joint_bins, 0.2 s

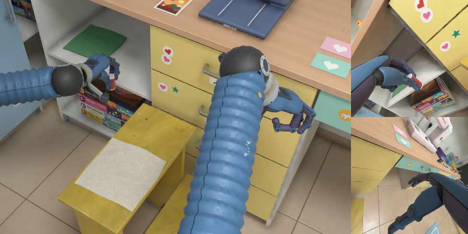R joints 62 8 -68 79 23 -80 62, 824 144 739, 0 0 -100, 100 0 0, 116, tips 15 -27 139, 24 111 142, 6 111 142, -9 31 71. L joints -14 25 6 109 -30 -61 69, 518 607 529, 26 33 -91, -55 -72 -42, 22, tips 15 -24 145, 24 -61 142, 6 -61 142, -10 -36 58. Torso joints 323. Camera 457 -385 1448, 18 65 -74, 97 -24 3

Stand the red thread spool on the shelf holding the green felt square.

128 128 128 128 128 128 128 255 128 128 128 128 128 128 128 128 128 128 128 128 127 131 136 115 128 136 135 16 128 128 128 128 128 128 128 128 128 128 128 128 127
